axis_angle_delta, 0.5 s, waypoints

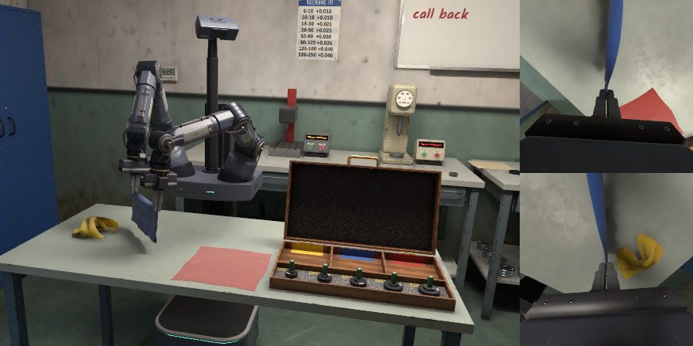R 466 -154 159, 7 -7 -99, 71 -70 10, 2. L 630 14 161, 7 -7 -99, -71 70 -10, 2. Base. Camera 1917 612 636, -95 -18 -24, -20 98 3

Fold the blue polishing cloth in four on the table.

right position: 0.0 0.0 0.0; gripper: 0.0
left position: 0.0 0.0 0.0; rotation: -0.61 -0.72 0.34 0.1; gripper: 0.0
base: 0.0 0.0 0.0
